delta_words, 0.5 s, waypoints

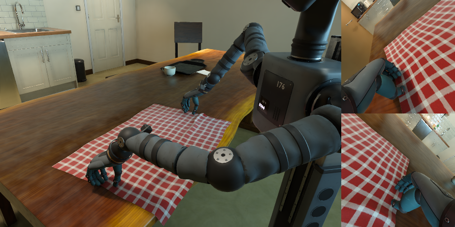R 115 500 1084, 0 100 0, -87 0 49, 29, tips 15 25 124, 21 69 125, 4 68 125, -12 70 122, -27 72 109. L -177 501 550, 0 100 1, 88 0 -48, 29, tips 15 -25 124, 21 -69 126, 4 -69 125, -12 -70 122, -28 -72 109. Camera 1277, 1 43 90, 100 -3 0

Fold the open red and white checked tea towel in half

R down 3 tipaway 0 close 13t501512497i500494499m500497500r500494500l500493500 L right 1 down 4 cw 1 close 16t501486497i500509499m500504499r500507500l500507500
